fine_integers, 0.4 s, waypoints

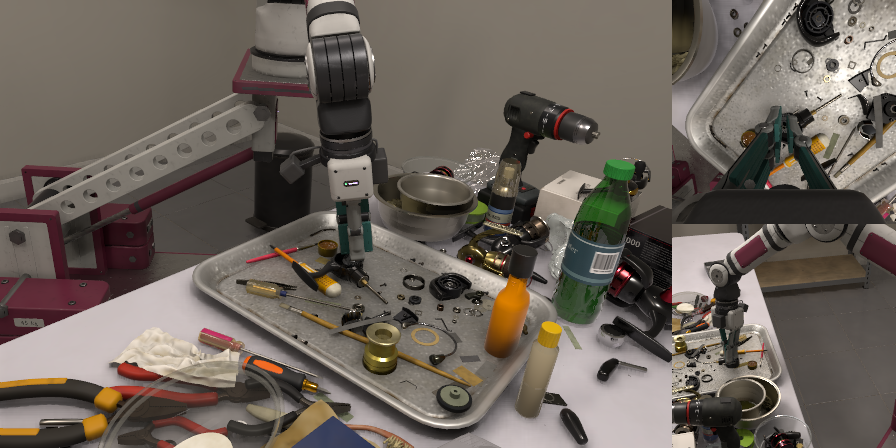R 405 -626 50, 17 10 -98, 1 -100 -10, 6. Camera 319 -1310 434, 7 89 -46, 100 -4 7
40527,-62593,4961,-30320,-47,-2649,601

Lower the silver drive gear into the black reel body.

40481,-62583,5169,-30318,-47,-2651,320
